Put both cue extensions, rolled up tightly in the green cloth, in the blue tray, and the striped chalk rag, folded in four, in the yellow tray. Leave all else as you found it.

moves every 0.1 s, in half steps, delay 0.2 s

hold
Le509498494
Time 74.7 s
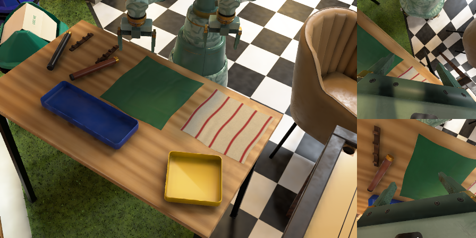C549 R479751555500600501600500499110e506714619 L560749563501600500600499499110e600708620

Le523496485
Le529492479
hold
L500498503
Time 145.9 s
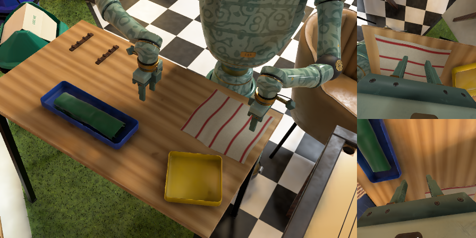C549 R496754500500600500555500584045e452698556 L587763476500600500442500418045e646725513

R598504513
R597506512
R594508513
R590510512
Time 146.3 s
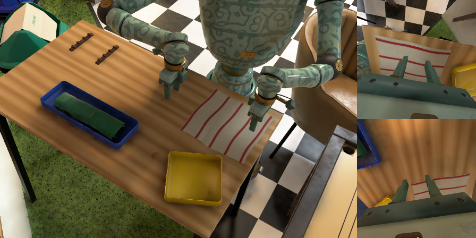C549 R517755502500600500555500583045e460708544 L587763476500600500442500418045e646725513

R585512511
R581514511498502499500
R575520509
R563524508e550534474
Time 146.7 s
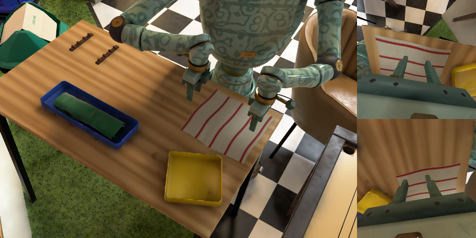C549 R536758505500600500555500583045e472715532 L587763476500600500442500418045e646725513

R537516507e532526489
hold
hold
hold
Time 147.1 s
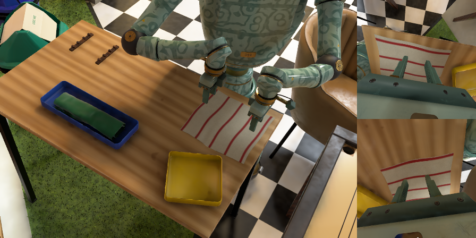C549 R547762506500600500556500583045e479720528 L587764476500600500442500418045e646725513

R500518500 L501516506500498500500
R497536500500498500500 L500532510
R497546500 L499542512500496500500
R497546500 L499542509500496500500
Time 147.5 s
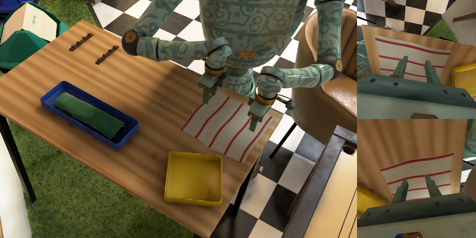C549 R546765506500600500556500583045e479722530 L587766477500600500443500418045e646727515

R497548500 L500542507
R497546500 L500540507500498500500
R499542502 L501536506
R500534500 L500530503
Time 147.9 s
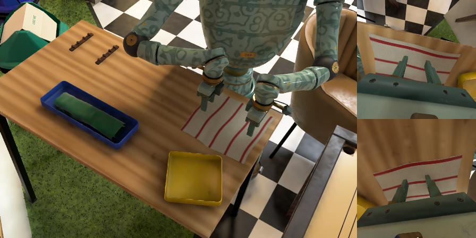C549 R546775506500600500555500583045e480728535 L587775479500600500445501417045e646731518

R500526500e505518518 L499524502
R500518500 L499518502
R499510502500498500500 L499510502
R499510502500498500497
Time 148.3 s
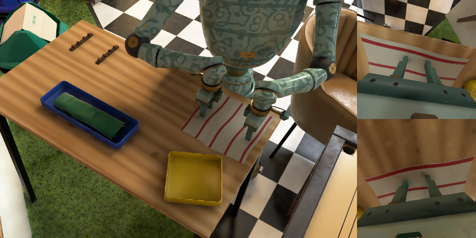C549 R546781506500600500555500583045e481731538 L587781479500600501445501416045e645733520

R499510502500500500490 L500508503500500500490
hold
hold
L500508500
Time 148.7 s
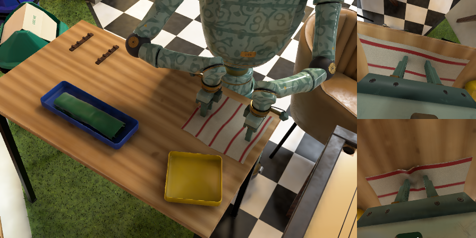C549 R546781506500600500555500584036e481731538 L587781479500600500445500416035e645733520

R498510499500500500490 L500508500500500500490
L500508500500500500490
R498510499500500500490 L500508500500500500490
L500508500502500501490
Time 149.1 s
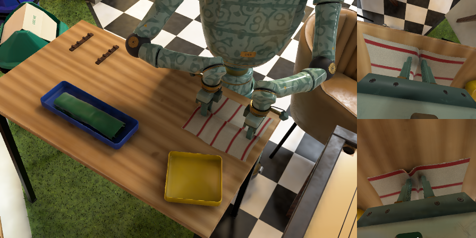C549 R546781506500600500555500584026e481731538 L587781479500600500445500416025e645733520

hold
hold
R497510500500500500492 L500508500500500500493
hold
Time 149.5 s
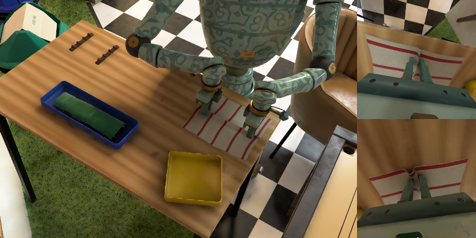C549 R546781506500600500555500584017e481731538 L587781479500600500445500416016e645733520

R498510499500500500495
R498508499500500500495 L500506500
hold
R499506502 L500504500
